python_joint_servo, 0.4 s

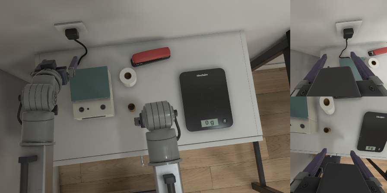R joints -1 104 82 0 -90 1, 637 -155 163, 0 0 -100, 0 -100 0, 80. L joints -6 116 145 -4 -55 7, 845 102 206, 57 0 -82, -1 -100 0, 80. Torso joints 712. Camera 597 -116 1025, 14 -3 -99, -12 -99 1
right.servo_j([-0.025, 0.104, 0.082, 0.000, -1.571, 0.025])
right.gripper.move(0.080)
left.servo_j([-0.102, 0.116, 0.145, -0.069, -0.963, 0.118])
left.gripper.move(0.080)
torso.move(0.712)

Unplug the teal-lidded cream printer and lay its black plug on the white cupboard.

left.servo_j([-0.159, 0.104, 0.133, -0.201, -0.658, 0.250])
